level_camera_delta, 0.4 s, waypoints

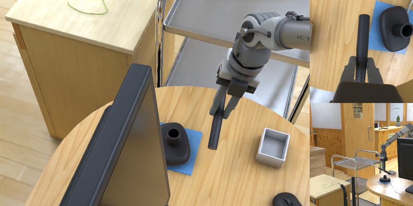R 151 792 554, -20 98 -7, -96 -19 19, 19. Camera 877, 0 81 59, 100 0 0

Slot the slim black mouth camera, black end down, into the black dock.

R480474494550489516481
